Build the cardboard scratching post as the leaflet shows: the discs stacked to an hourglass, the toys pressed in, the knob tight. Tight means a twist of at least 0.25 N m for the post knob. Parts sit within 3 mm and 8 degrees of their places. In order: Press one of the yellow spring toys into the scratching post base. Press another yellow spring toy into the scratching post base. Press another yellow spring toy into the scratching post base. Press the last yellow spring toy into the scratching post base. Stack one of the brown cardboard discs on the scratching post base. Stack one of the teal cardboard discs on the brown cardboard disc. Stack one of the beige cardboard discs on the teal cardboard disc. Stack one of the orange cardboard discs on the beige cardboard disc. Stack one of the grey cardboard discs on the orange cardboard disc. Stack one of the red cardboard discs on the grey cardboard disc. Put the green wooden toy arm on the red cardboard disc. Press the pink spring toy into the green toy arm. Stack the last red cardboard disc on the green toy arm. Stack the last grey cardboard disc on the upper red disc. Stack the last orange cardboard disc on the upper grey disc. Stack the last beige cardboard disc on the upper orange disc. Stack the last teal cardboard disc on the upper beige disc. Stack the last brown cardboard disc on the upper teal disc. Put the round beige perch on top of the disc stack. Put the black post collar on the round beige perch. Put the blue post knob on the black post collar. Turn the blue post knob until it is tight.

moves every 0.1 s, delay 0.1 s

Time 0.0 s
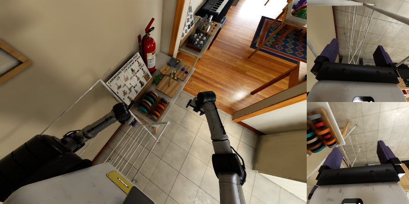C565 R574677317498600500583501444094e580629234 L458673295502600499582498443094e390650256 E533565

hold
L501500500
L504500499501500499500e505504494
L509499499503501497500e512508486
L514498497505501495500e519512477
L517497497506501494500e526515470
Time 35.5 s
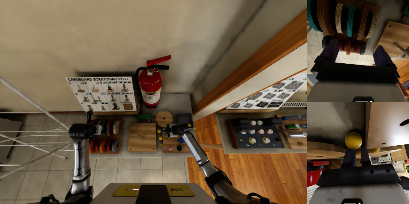C569 R524723271442581500500500400018e583658201 L413672268501599514600499499094e416654184 E500569

R500504500
hold
R500501500
hold
hold
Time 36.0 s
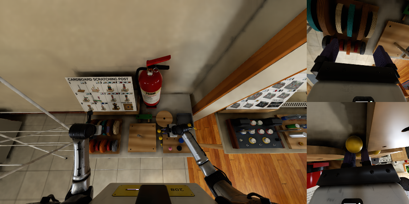C569 R524724271442581500500500400018e583658201 L413672268501599514600499499094e416654184 E500569

R500500500500501500483
hold
R500500500500500500500
hold
hold
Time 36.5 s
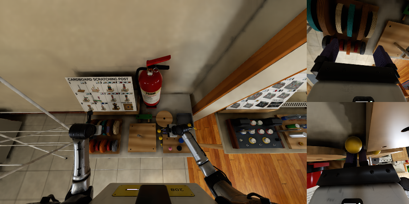C569 R524724271442581500500500400007e582658201 L413672268501599514600499499094e416654184 E500569

hold
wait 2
R499487500
R499475500
R500471500
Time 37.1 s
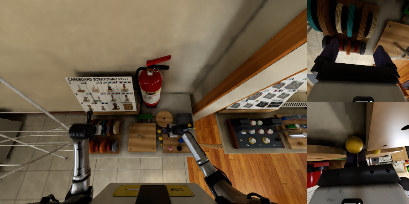C569 R523720271442581500500500400007e584657200 L413672268501599514600499499094e416654184 E500569

R500473499501499499500
R498479494504495497500
R495486488507491494500
R494489485509489493500
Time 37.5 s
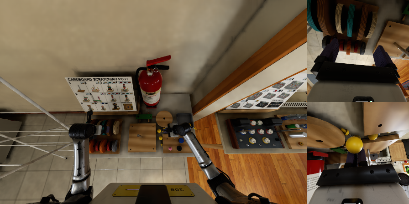C569 R523710269444583501504504400007e586656197 L413672268502599514600499499094e416654184 E500569

R494490486510489493500
R494490488510489492500
R494490487509489492500
R494490486509489492500
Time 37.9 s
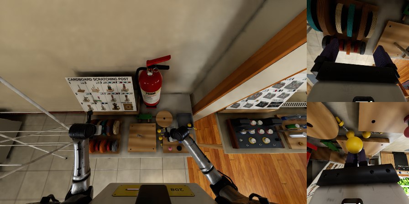C569 R521706264454589505522517404007e588655194 L413672268502599514600499499094e416654184 E500569

R495490486509489492500
R495489487509489493500
R495489488509489493500
R494489487509489492500
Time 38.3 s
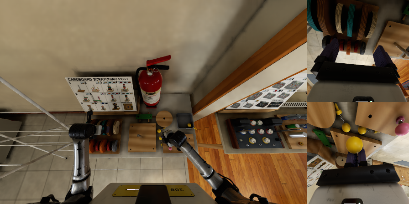C569 R519701258463592511540526412007e590654192 L413672268501599514600499499094e416654184 E500569

R494490487509489492500
R491495488510488492500e501499500
R488499490510488492500
R486501491511488492500
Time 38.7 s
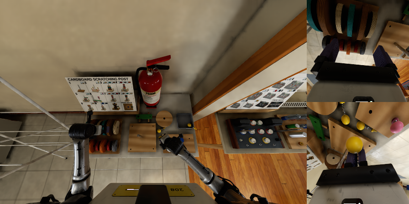C569 R515697253471594519557532425007e590654191 L413672268501599514600499499094e416654184 E500569

R486501491510488492500
R486500490510488491500
R486500491511488491500
R486499491511488492500
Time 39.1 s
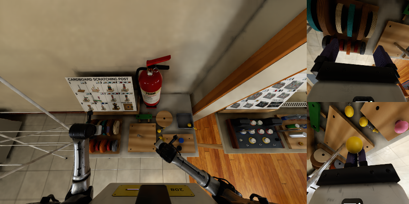C569 R509697249480593531576535445007e587655191 L413672268501599514600499499094e416654184 E500569

R486498491510488492500
R486499491510488491500e493503504
R486499491510488491500
R486499490510488492500
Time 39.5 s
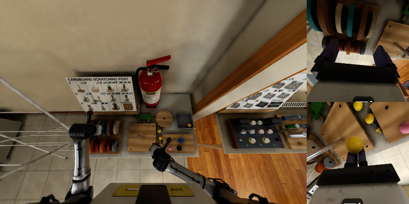C569 R503697246485590541587532462007e584656192 L413672268501599514600499499094e416654184 E500569

R485500489510488492500
R485500490511488492500
R484499491510488492500
R479502495509489492500
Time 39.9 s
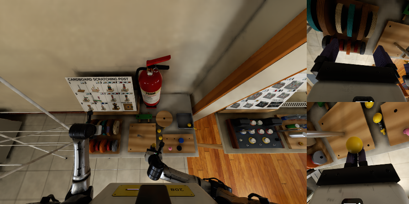C569 R496696242487584552595525483007e580657192 L413672268501599514600499499094e416654184 E500569

R473506499509490493500e478506510
R468507501508490494500
R468506500508490494500
R468506498508491493500
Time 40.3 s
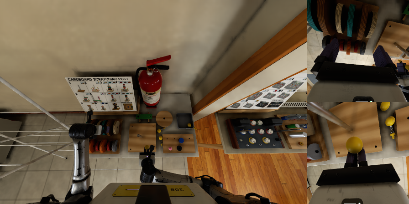C569 R484698241487579560599516501007e569660195 L413672268501599514600499499094e416654184 E500569

R469507498508491493500e472503510
R468506499508490494500
R469506499507491494500
R471511495504494496500
